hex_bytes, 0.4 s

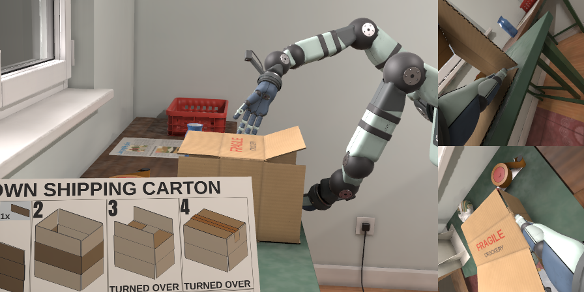R 101 262 1611, -9 12 -99, -37 92 14, 23, tips 47 87 63, 22 120 82, 3 126 89, -15 121 81. L 200 544 1544, -22 97 13, 80 26 -55, 25, tips 47 -87 63, 23 -120 82, 5 -129 85, -14 -121 82. Base. Camera 1274, 1 22 98, 100 -4 0

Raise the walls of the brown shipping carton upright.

7CE817B62800800800B6A8008008008048028028018297D28008008007E380D7F77FC82C866DFE7FE7EF7FC8008008007FF7DE7D77FA7F57F4800800800
